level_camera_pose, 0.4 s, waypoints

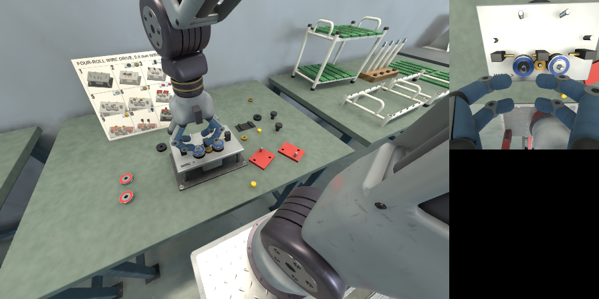R -72 293 289, 0 100 1, 91 0 42, 29, tips 18 -23 131, 18 22 130, -18 22 131, -18 -22 131. Base. Head -24 48. Camera 443, 0 74 67, 100 0 0
R482573322500600501591500542029t500500500i500500500m500500500r500500500 B500500500 E500500

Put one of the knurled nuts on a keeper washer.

R482573322500600501591500542118t500450516i500547517m500548517r500452516 E499500
